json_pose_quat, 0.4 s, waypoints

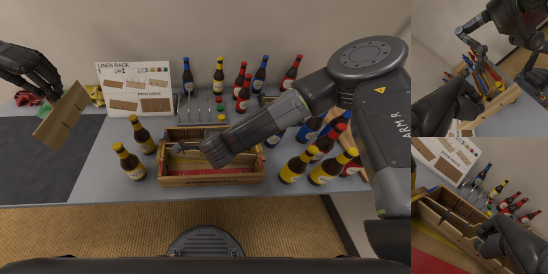R 411 -14 903, 11 0 -99, 99 -1 11, 0, tips 16 41 123, 22 55 125, 4 54 125, -12 49 122, -28 51 109. L 401 397 1151, -1 -11 -99, 3 99 -11, 0, tips 13 -41 124, 16 -55 125, 4 -56 125, -12 -51 122, -28 -53 110. Base. Head 0 52. Camera 76 3 1412, 61 0 -79, 0 -100 0
{"right": {"position": [0.411, -0.014, 0.903], "rotation": [0.039, 0.711, 0.701, 0.036], "gripper": 0.000, "thumb": [0.016, 0.041, 0.123], "index": [0.022, 0.055, 0.125], "middle": [0.004, 0.054, 0.125], "ring": [-0.012, 0.049, 0.122], "little": [-0.028, 0.051, 0.109]}, "left": {"position": [0.401, 0.397, 1.151], "rotation": [0.003, -0.016, -0.998, 0.056], "gripper": 0.000, "thumb": [0.013, -0.041, 0.124], "index": [0.016, -0.055, 0.125], "middle": [0.004, -0.056, 0.125], "ring": [-0.012, -0.051, 0.122], "little": [-0.028, -0.053, 0.110]}, "base": [0.000, 0.000, 0.000], "head": [0.001, 0.900]}

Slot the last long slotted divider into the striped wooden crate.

{"right": {"position": [0.411, -0.014, 0.907], "thumb": [0.018, 0.066, 0.111], "index": [0.020, 0.038, 0.118], "middle": [0.005, 0.046, 0.122], "little": [-0.027, 0.051, 0.109]}, "left": {"thumb": [0.016, -0.064, 0.114], "index": [0.020, -0.036, 0.116], "middle": [0.004, -0.048, 0.121], "ring": [-0.013, -0.051, 0.122], "little": [-0.027, -0.053, 0.110]}, "head": [-0.002, 0.900]}
